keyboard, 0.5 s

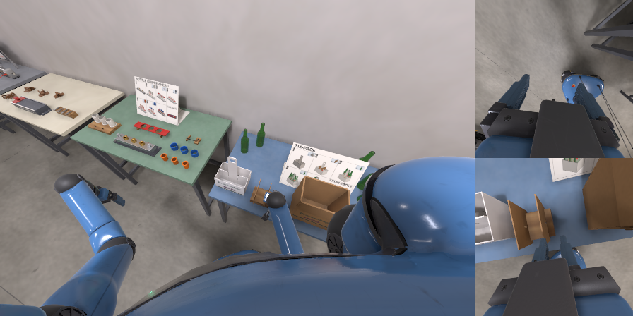R 190 815 325, 16 91 39, 93 0 -38, 27. L -599 735 263, 0 100 0, 96 0 28, 94. Base. Head -16 54. Camera 988, 0 80 59, 100 0 0

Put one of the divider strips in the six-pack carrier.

R> a12 f19 w36
